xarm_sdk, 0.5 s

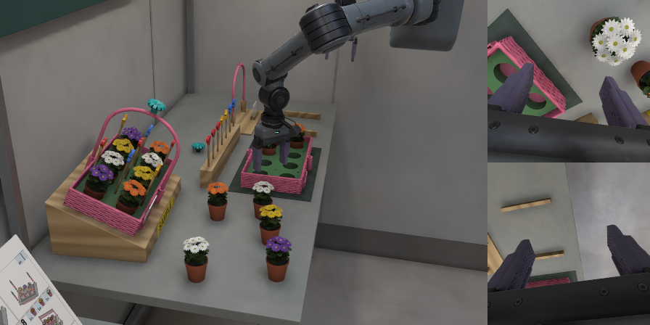R 240 -460 281, 0 0 -100, -100 -1 0, 93. L 391 311 144, 0 0 -100, 71 71 0, 86. Base. Camera 190 1732 834, 18 -88 -43, -98 -21 3
right.set_servo_cartesian([239.9, -460.3, 281.4, -180.0, 0.0, -89.7])
right.set_gripper_position(844)
left.set_servo_cartesian([391.4, 311.2, 143.6, -180.0, -0.1, 135.0])
left.set_gripper_position(775)
base.move(0.0, 0.0, 0.0)

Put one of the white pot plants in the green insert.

right.set_servo_cartesian([240.1, -460.2, 281.6, -180.0, -0.1, -89.7])
left.set_servo_cartesian([375.3, 405.3, 136.9, -180.0, -0.1, 135.0])
base.move(0.1, 0.2, 0.0)
